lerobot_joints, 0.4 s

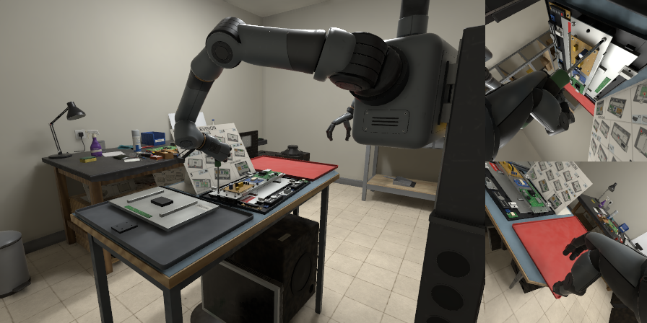R joints -35 104 4 84 -28 45 104, 469 -516 184, 0 0 -100, 84 54 0, 63, tips 16 7 123, 27 86 125, 6 86 125, -16 86 121. L joints 98 54 -132 69 -150 -64 138, 628 148 170, 63 -74 -23, 76 52 39, 0, tips 23 -35 94, 25 -41 68, 6 -40 66, -13 -37 59. Torso joints 736. Base. Camera -165 803 370, 70 -68 -22, -70 -72 -1
{"right_j1.pos": -35.5, "right_j2.pos": 104.3, "right_j3.pos": 3.9, "right_j4.pos": 83.5, "right_j5.pos": -27.9, "right_j6.pos": 44.6, "right_j7.pos": 103.7, "right_grip.pos": 65, "right_thumb_x.pos": 16.5, "right_thumb_y.pos": 7.1, "right_thumb_z.pos": 123.4, "right_index_x.pos": 27.1, "right_index_y.pos": 86.0, "right_index_z.pos": 124.7, "right_middle_x.pos": 5.6, "right_middle_y.pos": 86.2, "right_middle_z.pos": 124.8, "right_ring_x.pos": -16.1, "right_ring_y.pos": 86.0, "right_ring_z.pos": 121.2, "left_j1.pos": 97.8, "left_j2.pos": 53.5, "left_j3.pos": -132.5, "left_j4.pos": 69.3, "left_j5.pos": -149.9, "left_j6.pos": -63.6, "left_j7.pos": 137.9, "left_grip.pos": 0, "left_thumb_x.pos": 22.7, "left_thumb_y.pos": -35.1, "left_thumb_z.pos": 94.2, "left_index_x.pos": 24.6, "left_index_y.pos": -41.3, "left_index_z.pos": 67.7, "left_middle_x.pos": 5.6, "left_middle_y.pos": -39.5, "left_middle_z.pos": 65.8, "left_ring_x.pos": -13.0, "left_ring_y.pos": -37.2, "left_ring_z.pos": 59.2, "t1.pos": 736.3, "forward.pos": 0.0, "left.pos": 0.0, "turn_left.pos": 0.0}

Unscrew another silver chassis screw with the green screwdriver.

{"right_j1.pos": -35.3, "right_j2.pos": 104.5, "right_j3.pos": 3.6, "right_j4.pos": 83.6, "right_j5.pos": -27.7, "right_j6.pos": 44.5, "right_j7.pos": 103.7, "right_grip.pos": 65, "right_thumb_x.pos": 16.7, "right_thumb_y.pos": 7.7, "right_thumb_z.pos": 123.4, "right_index_x.pos": 27.3, "right_index_y.pos": 85.3, "right_index_z.pos": 124.7, "right_middle_x.pos": 5.6, "right_middle_y.pos": 86.8, "right_middle_z.pos": 124.6, "right_ring_x.pos": -16.3, "right_ring_y.pos": 86.0, "right_ring_z.pos": 121.2, "left_j1.pos": 99.6, "left_j2.pos": 59.9, "left_j3.pos": -132.6, "left_j4.pos": 79.7, "left_j5.pos": -140.4, "left_j6.pos": -46.2, "left_j7.pos": 135.8, "left_grip.pos": 0, "left_thumb_x.pos": 22.7, "left_thumb_y.pos": -36.1, "left_thumb_z.pos": 93.7, "left_index_x.pos": 24.4, "left_index_y.pos": -40.9, "left_index_z.pos": 66.2, "left_middle_x.pos": 5.6, "left_middle_y.pos": -43.1, "left_middle_z.pos": 62.2, "left_ring_x.pos": -13.0, "left_ring_y.pos": -38.5, "left_ring_z.pos": 60.3, "t1.pos": 736.1, "forward.pos": 0.0, "left.pos": 0.1, "turn_left.pos": 0.0}
